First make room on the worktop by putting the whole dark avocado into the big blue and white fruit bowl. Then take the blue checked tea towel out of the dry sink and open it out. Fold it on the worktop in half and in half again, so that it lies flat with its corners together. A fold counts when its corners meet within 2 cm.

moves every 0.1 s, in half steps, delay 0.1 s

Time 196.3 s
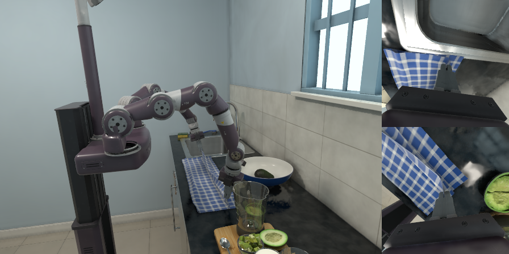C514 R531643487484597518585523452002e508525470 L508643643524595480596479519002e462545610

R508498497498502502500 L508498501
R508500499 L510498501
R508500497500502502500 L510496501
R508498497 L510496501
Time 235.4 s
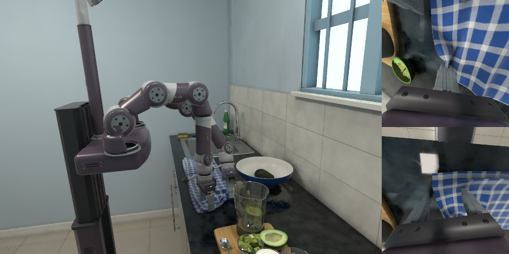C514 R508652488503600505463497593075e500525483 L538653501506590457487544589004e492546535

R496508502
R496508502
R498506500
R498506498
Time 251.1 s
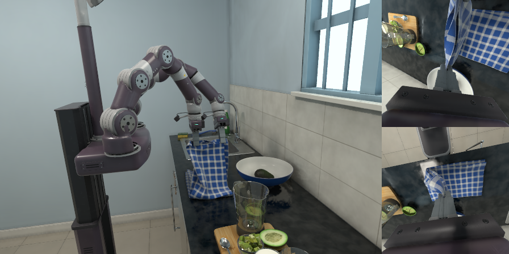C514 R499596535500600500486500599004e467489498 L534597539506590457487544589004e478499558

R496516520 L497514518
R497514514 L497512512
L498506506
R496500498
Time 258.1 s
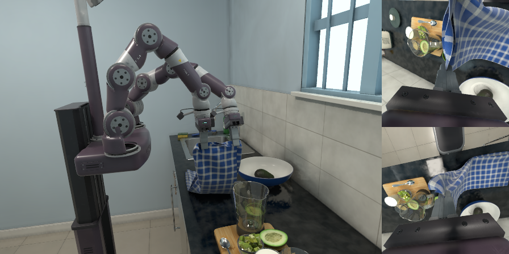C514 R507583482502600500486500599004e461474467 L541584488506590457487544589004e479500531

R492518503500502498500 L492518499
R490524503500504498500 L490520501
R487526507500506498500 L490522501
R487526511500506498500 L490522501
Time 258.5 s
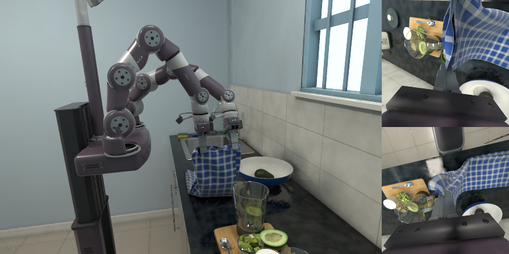C514 R506588483502600500488500599004e463476468 L540589488506590457487544589004e479501531

R489516515 L490516503
R491504517502502498500 L491504507
R490498525 L491496517
R489496531 L490496527
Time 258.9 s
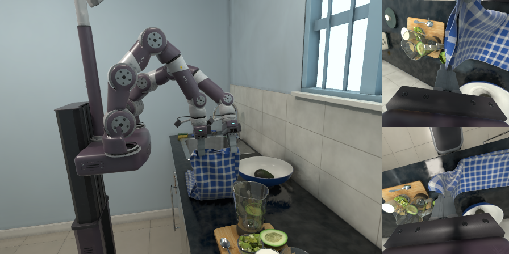C514 R504591486504600501491499600004e464477470 L538592489506590457487544589004e479502531

R489494537 L489496537
R489494541 L488496543
R491496539500500500500 L489496541
R491496535 L491498537
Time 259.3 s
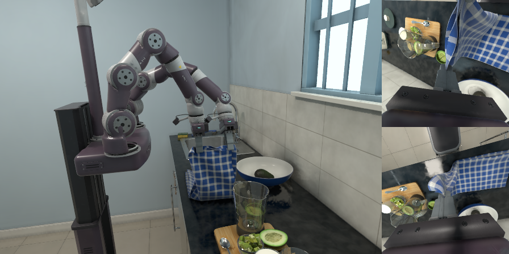C514 R502590494504600500491500600004e463477474 L536591497506590457487544589004e478499535

R491496535 L491498535
R491498535 L491496533
R491498535 L491498533
R493496536 L493498536
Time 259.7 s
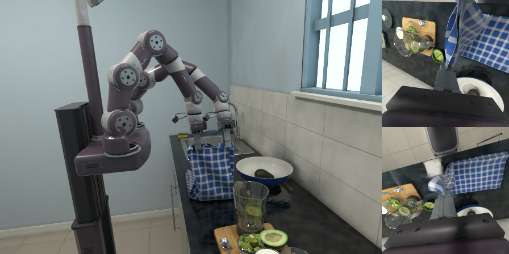C514 R501590502504600500491500600004e463478477 L535591505506590457487544589004e477497539

R493496534 L493498534
R493498532 L496498530
R494498528 L496498526
R494498524 L494498522
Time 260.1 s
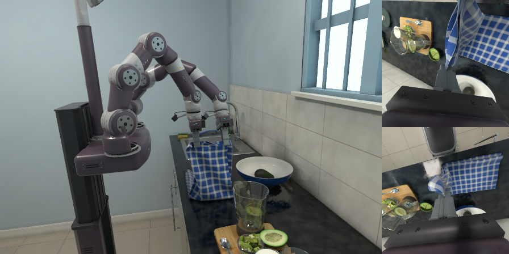C514 R500590510504600500491500600004e462479481 L534591512506590457487544589004e477496543

R497498518 L495498518
R497500510 L495498512
R498498506 L498498506
R498498502
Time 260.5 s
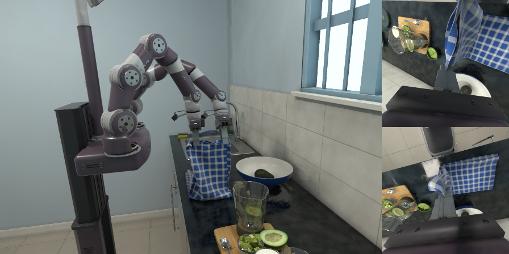C514 R499590513504600501491500600004e462480483 L534591516506590457487544589004e476496545

hold
hold
hold
hold
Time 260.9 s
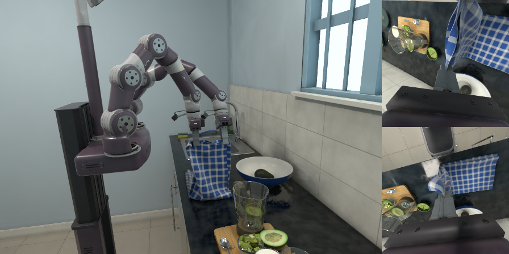C514 R499590514504600501491500600004e462480484 L534591516506590457487544589004e476496545

R498498498
L496500498
R498498498
L498498498
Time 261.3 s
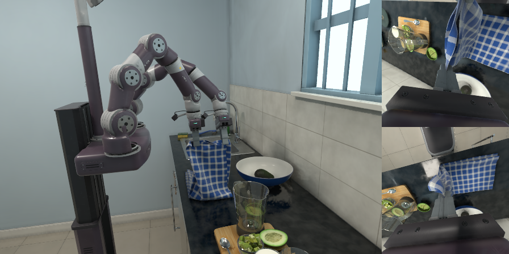C514 R500590513504600501491500600004e462480483 L534591516506590457487544589004e476496545

hold
hold
hold
hold
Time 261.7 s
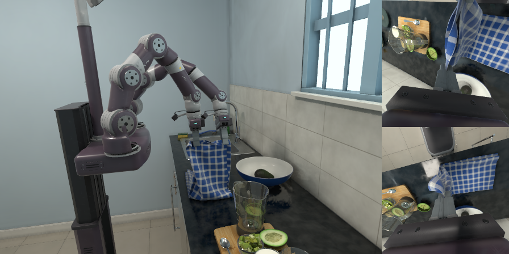C514 R500589513504600501491500600004e462480483 L534591516506590457487544589004e476496545

hold
hold
hold
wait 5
R498498504 L498498506
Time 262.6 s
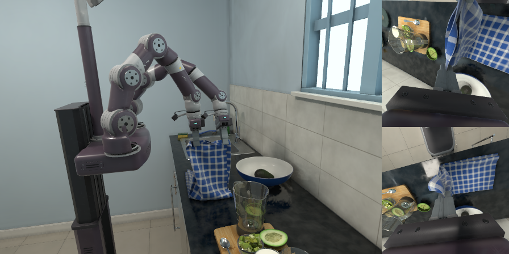C514 R500589513504600501491500600004e462480483 L534591516506590457487544589004e476496545

R497500512 L495498512
R494500520 L495498518
R492498527 L494498526
R491498533 L493498534
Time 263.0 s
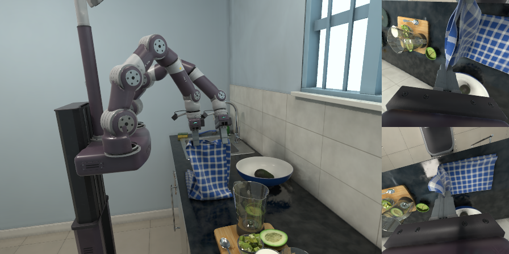C514 R499590517504600500491500600004e463480485 L533591519506590457487544589004e476495546

R493498538 L493500538
R493500540 L493502540
R493502540 L493502538
R495504538 L493502538
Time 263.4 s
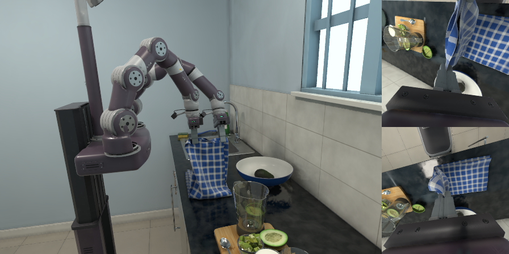C514 R498590525504600500491500600004e462482489 L532591528506590457487544589004e476495551

R495504536502502500500 L493504536
R495506536502504498500 L495506536
R495508536 L497510534
R495512536500504498500 L495514534
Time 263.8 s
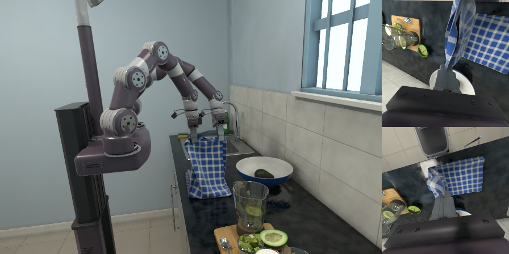C514 R497591534504600500493500600004e463485494 L531593536506590456487544589004e476495555

R493514536502504498500 L495516534
R495516534502504496500 L495518534
R495520534502504496500 L497518532
R495522532502504498500 L498518530
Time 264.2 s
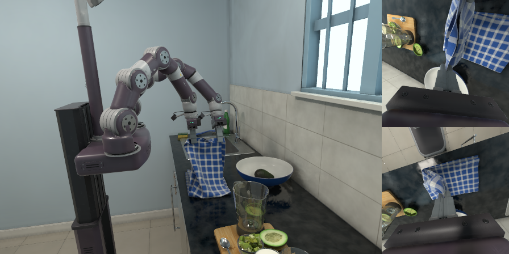C514 R497595542506600501496500600004e463489500 L531597544506590456487544589004e477498560

R495520532502504498500 L496520528
R498520530502504498500 L496520528
R498522528502504498500 L498518528
R496524528500504498500 L498522526
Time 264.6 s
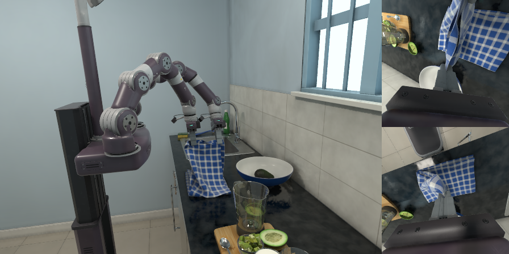C514 R496601549507600501499499600004e464495506 L530602551506590456487544589004e478501564

R496524528500504498500 L498524524
R496524526 L498526526
R496524524502502498500 L498526528
R498522520502504498500 L498522524
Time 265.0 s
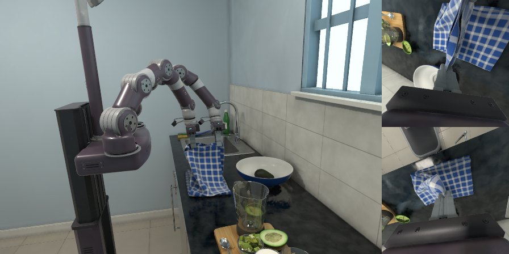C514 R496606556508600501501499600004e464501511 L530608557505590456487544589004e480506568

R497518516 L499518518
R497514512502502500500 L497514510
R497510508 L498508506
L498504502
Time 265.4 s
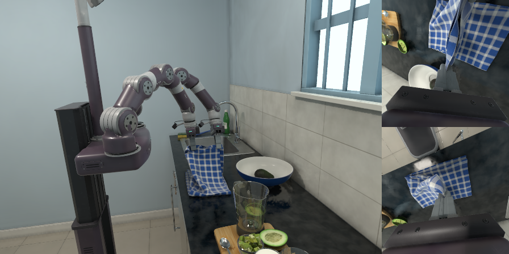C514 R496611560509600501503499600004e465506515 L530612561506590457487544589004e481510571

hold
hold
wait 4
L500498496
hold
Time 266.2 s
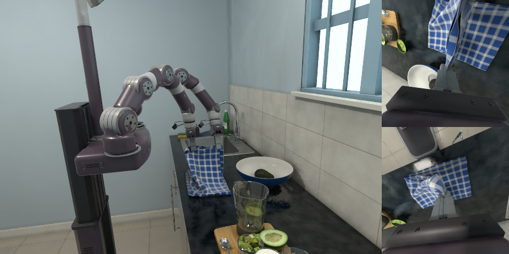C514 R496611560509600501503498600004e465506515 L530612562506590457487544589004e481510571

hold
L498496498
hold
hold
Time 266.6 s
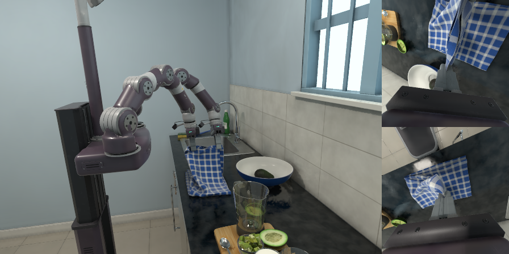C514 R496611560509600501503498600004e465506515 L531612562506590457487544589004e482510571

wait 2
R499494492 L499492492
R499488486 L497486486
R500482478 L498482480
R500478470500498502500 L500476474
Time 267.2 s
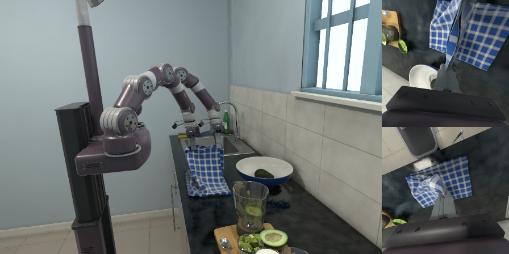C514 R496610558509600502503498600004e465505514 L530611560506590457487544589004e481509570

R501472462 L501470468
R502468454498498502500 L501466462
R500468452498498502500 L503466458
R500466454498498502500 L503466458
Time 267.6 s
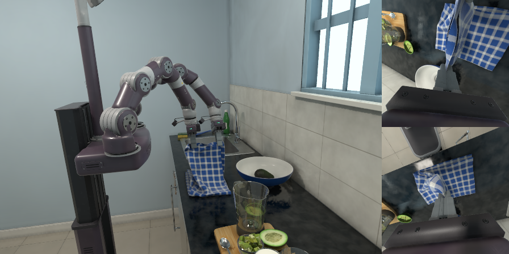C514 R497604550507600501501498600004e465498509 L531604553506590457487543589004e480504566

R500468454498498502500 L504468456
R502472450498498502500 L504470456
R504472448498496502500 L504472456
R504472450 L504472454
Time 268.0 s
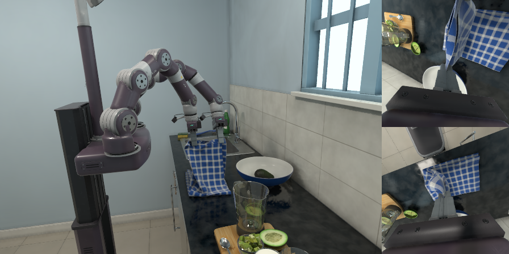C514 R497597540506600501499499600004e464491501 L532598544506590457487543589004e478500561

R504472452500498502500 L504472452
R504470452500498504500 L502472450
R504470450498498504500 L502472450
R504472448498498502500 L502474450
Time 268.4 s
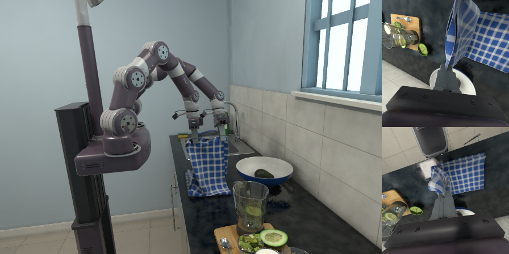C514 R499591530504600501497499600004e463485493 L533592533506590457487543589004e477496555

R504476448498498502500 L502476448
R504478446498498502500 L502476446
R502482446500498502500 L504478446
R502486448500496500500 L504482446
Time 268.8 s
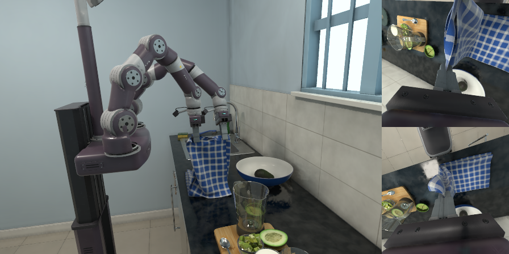C514 R500586518503600501495499600004e462480485 L534587522506590457487543589004e475494549

R504492448498498500500 L504488446
R504496446498498502500 L504494446
R503498444 L505498444
R505500442 L505498440
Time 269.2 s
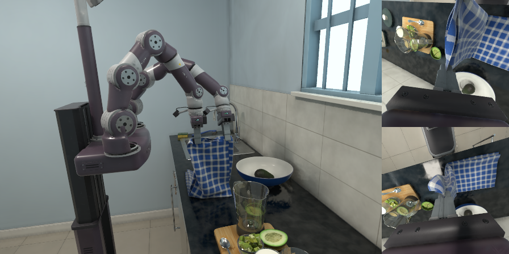C514 R501585506502600501493499600004e461477479 L536585510505590457487543589004e475494543

R503502442498500502500 L503496440
R503502442 L503498442
R505500444 L504500446
R504500446498498500500 L504500450
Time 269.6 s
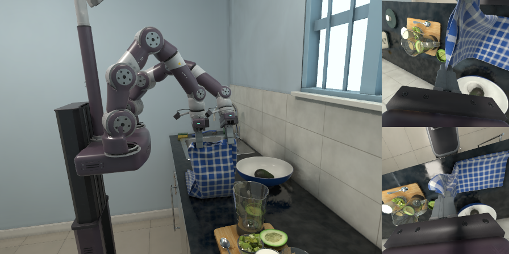C514 R503585493501600501492499600004e461476473 L537585497506590457487543589004e477496536

R504502450 L504502454
R502508456 L501508458
R501522460 L501522462
R501536464 L501538464
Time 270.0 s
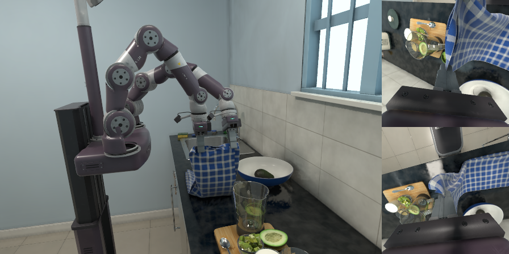C514 R504587483501600501491499600004e462475468 L538587487505590457487543589004e478500531

R500548470 L500548470
R498554476 L498552476
R497552484 L497552484
R497548490 L495548490
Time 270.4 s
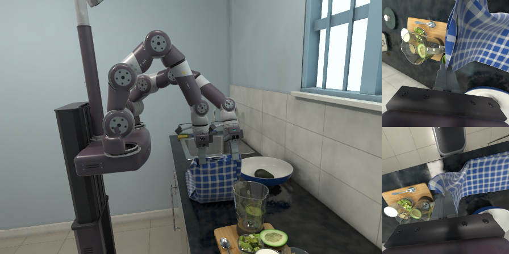C514 R504598476500600500491500600004e469480467 L539598480505590457487543589004e481507526

R496542496500500500500 L492542495
R496536500 L494534498
R496528500 L496526500
R496516500 L498518502
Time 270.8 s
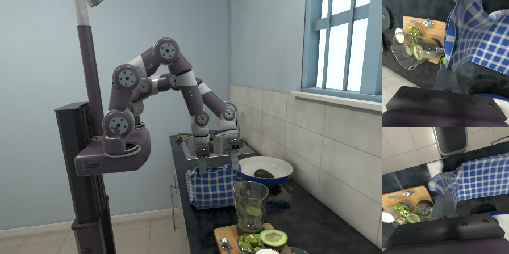C514 R504608475500600500491500600004e476486468 L538608479506590457487543589004e483513524

R496508502 L496510502
hold
hold
hold
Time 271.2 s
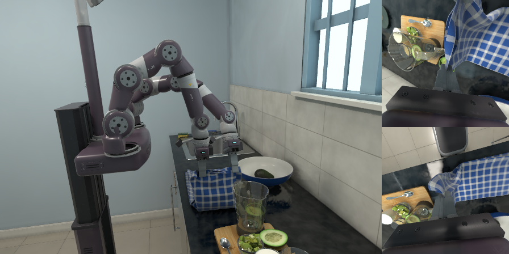C514 R504610475500600500491500600004e477488468 L538610479506590457487543589004e484515524

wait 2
L498498504
R498498504
L498498504
R498498502
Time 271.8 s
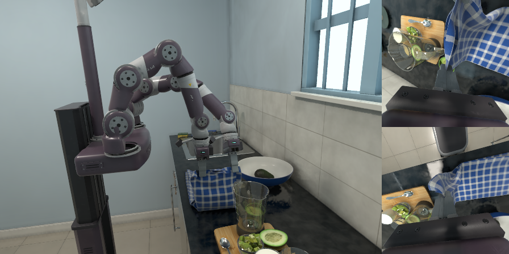C514 R504610475500600500491500600004e477488468 L538610479506590457487544589004e484515524

hold
hold
R497494508 L498494506
R495490516 L495490514
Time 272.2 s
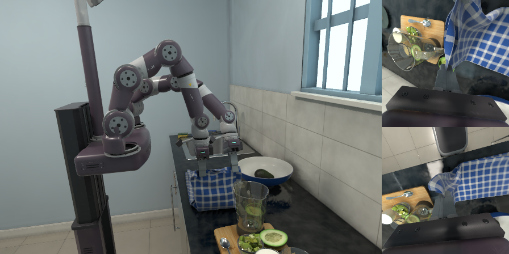C514 R504609475500600500491500600004e477488468 L538610479506590457487543589004e484515524

R494488524 L492486521
R494486530 L492484525
R491484535 L491484531
R491484539 L491482537
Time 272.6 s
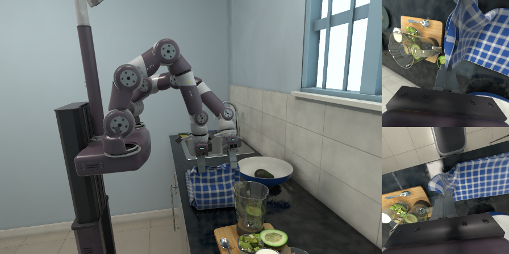C514 R503607481500600500491500600004e475486471 L537607484506590457487544589004e483512527

R490486543 L489484539
R490488545 L491488539
R490490545 L491494539
R492494546 L493496540
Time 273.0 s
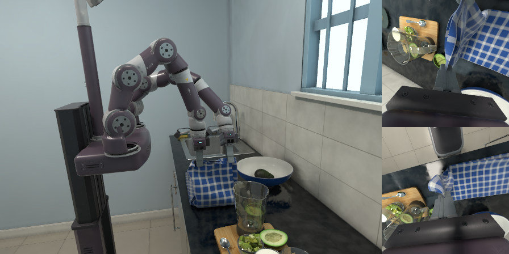C514 R501604490500600500491500600004e472485476 L536604492506590457487544589004e482507531

R492500544502502498500 L495500540
R492506544 L493504540
R490508543500502498500 L493508540
R490508543500504498500 L493510540
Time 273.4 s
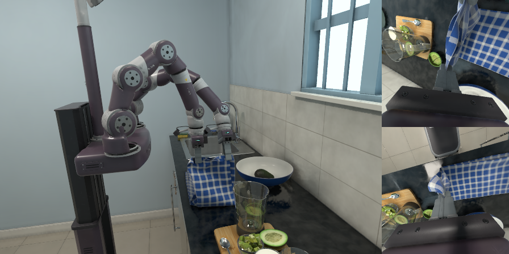C514 R500605500501600500493500600004e471486481 L535605501506590457487544589004e481506536

R490510543502504498500 L491512539
R493514542 L491514541
R493518542502502498500 L493516542
R493518542502504496500 L493516538
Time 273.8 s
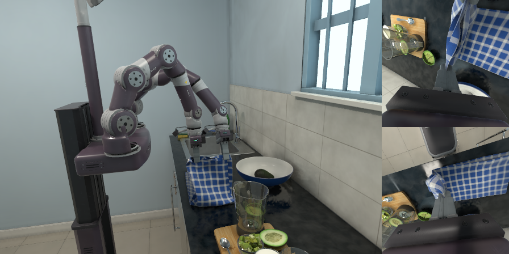C514 R499608510502600500495500600004e471489488 L533608511506590457487544589004e482506541

R493518540 L493516538
R493518540502504498500 L491518535
R493520538502504498500 L491520535
R493522538500504496500 L493524536
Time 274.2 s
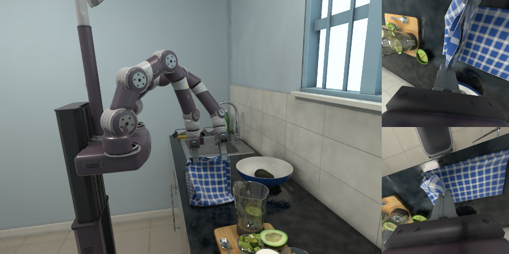C514 R498613519504600501498499600004e471493494 L532613519506590457487544589004e483508546

R495524538500504496500 L495526536
R493528538502504496500 L495528536
R493530536502504496500 L495528534
R493530532 L493528534
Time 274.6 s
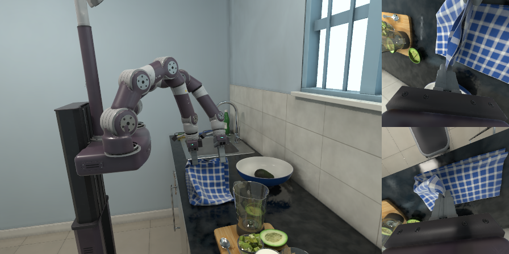C514 R497619527507600500501500600004e471499501 L531619527506590456487544589004e484512551

R493530532502504498500 L495528532
R493530532502504496500 L495530532
R493530532 L496532530
R495530532 L496532528
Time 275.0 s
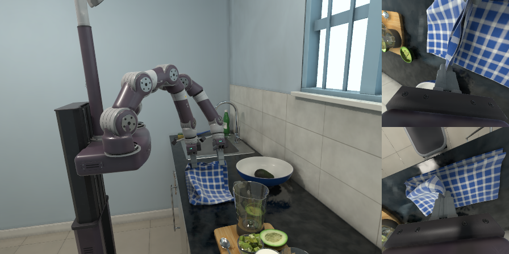C514 R496626535509600501503499600004e470507508 L531626535506590456487544589004e486517556

R498532530 L496534530
R498534528 L496534528
R498534528 L498534528
R498532528 L498532530
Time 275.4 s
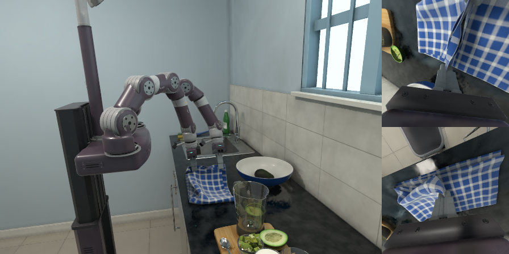C514 R495634542509600501503499600004e471515513 L530634542506590456487544589004e487524560

R498528528 L499528532
R500526530 L499526532
R499524534 L497524532
R501520536 L499522534
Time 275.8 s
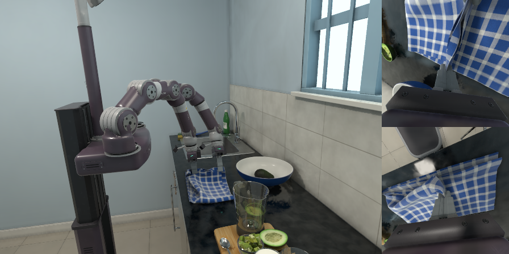C514 R496641549509600501503499600004e470523517 L530641549505590456487544589004e488531565

R499516536 L499518538
R499514540 L499516538
R499512540 L499514540
R497510538 L499510542
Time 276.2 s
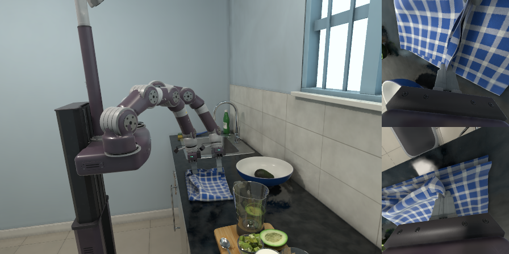C514 R496645558509600501503499600004e469531521 L530645558506590456487544589004e488536571

R497506534 L499506538
R498502528 L500504530
R498500520 L500500522
R499500512 L499498514
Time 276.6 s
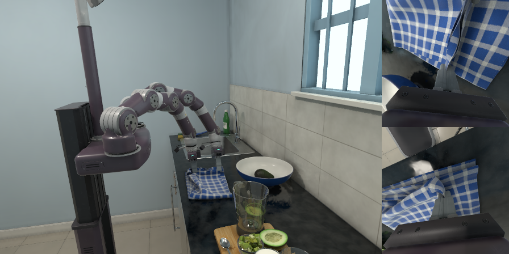C514 R496647566509600501503499600004e468537524 L531647566506590456487544589004e488540576

R500498506 L500498506
hold
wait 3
R498498496 L498498496
R499498494 L499498494
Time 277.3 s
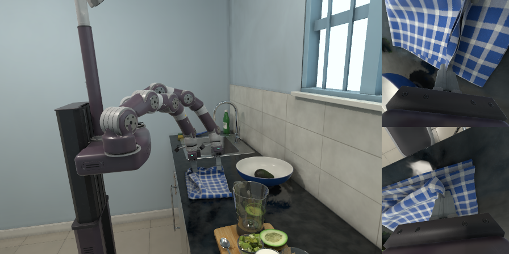C514 R496647567509600501503499600004e468539525 L531647568506590457487544589004e487540577

hold
hold
hold
R496498500500502500500 L498498502
R496498502500504498500 L498498506
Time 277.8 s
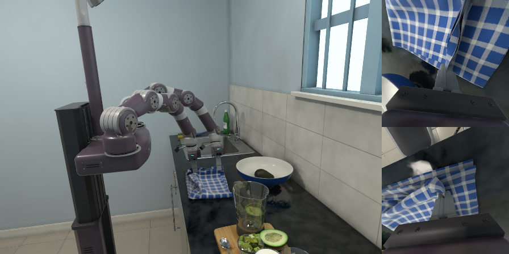C514 R496647567509600501503499600004e468539524 L531647568506590457487544589004e488540577

R498500506502504498500 L497500510
R497500508502504498500 L499502514
R497500512500506498500 L499504518
R499500514500506496500 L498504520
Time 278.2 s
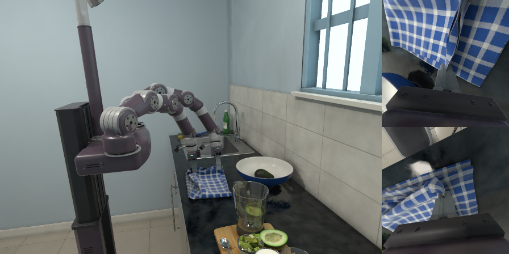C514 R496647569510599502506498600004e467540525 L531648570506590457487544589004e487541579

R497502514502506496500 L496508520
R495504514 L497510518
R497506512502502498500 L497508512
R497506508 L499508508
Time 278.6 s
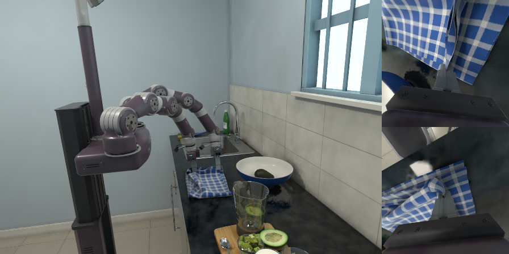C514 R496648572512599501510497600004e466543526 L530650575505590456487544589004e486544581

R498504506 L500506506
R498504504 L498506504
hold
hold
